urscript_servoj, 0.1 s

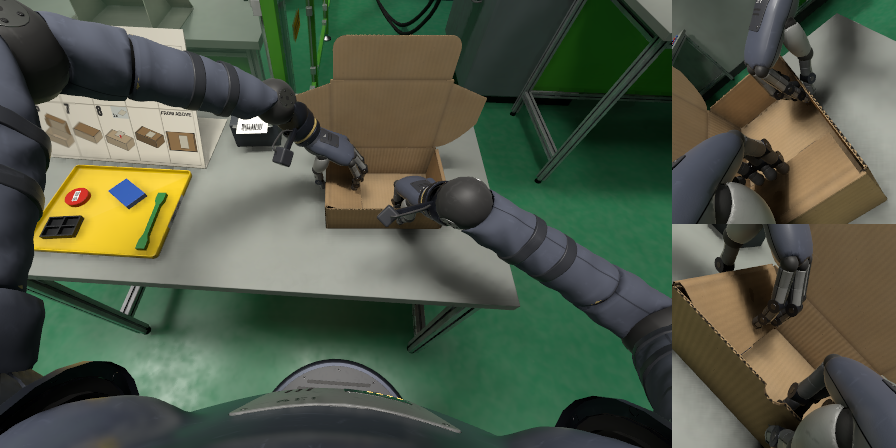R joints 34 40 -54 123 24 -78 46, 473 -110 852, 3 1 -100, 95 30 3, 0, tips 18 39 124, 22 51 126, 7 48 124, -11 45 120, -27 49 109. L joints 101 21 -130 83 -32 30 115, 540 30 867, 0 0 -100, -6 100 0, 54, tips 16 -18 125, 21 -86 126, 4 -88 125, -12 -90 122, -28 -92 108. Torso joints 685. Camera 115 4 1382, 53 3 -85, 6 -100 0
servoj([0.5968, 0.6928, -0.9469, 2.1425, 0.4247, -1.3598, 0.8103]) # right
rq_move(255) # right
set_thumb([0.018, 0.039, 0.124]) # right
set_index([0.022, 0.051, 0.126]) # right
set_middle([0.007, 0.048, 0.124]) # right
set_ring([-0.011, 0.045, 0.120]) # right
set_little([-0.027, 0.049, 0.109]) # right
servoj([1.7563, 0.3737, -2.2765, 1.4562, -0.5609, 0.5258, 2.0153]) # left
rq_move(111) # left
set_thumb([0.016, -0.018, 0.125]) # left
set_index([0.021, -0.086, 0.126]) # left
set_middle([0.004, -0.088, 0.125]) # left
set_ring([-0.012, -0.090, 0.122]) # left
set_little([-0.028, -0.092, 0.108]) # left
set_torso([0.685])

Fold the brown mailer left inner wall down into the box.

servoj([0.5848, 0.6914, -0.9571, 2.1170, 0.4216, -1.3406, 0.8051]) # right
set_thumb([0.021, 0.078, 0.100]) # right
set_index([0.018, 0.027, 0.113]) # right
set_middle([0.005, 0.039, 0.119]) # right
set_ring([-0.011, 0.042, 0.119]) # right
servoj([1.7180, 0.3645, -2.2719, 1.4220, -0.5616, 0.5259, 1.9942]) # left
rq_move(222) # left
set_thumb([0.018, -0.046, 0.117]) # left
set_index([0.020, -0.068, 0.125]) # left
set_middle([0.004, -0.078, 0.124]) # left
set_ring([-0.012, -0.085, 0.122]) # left
set_little([-0.027, -0.087, 0.109]) # left
set_torso([0.684])
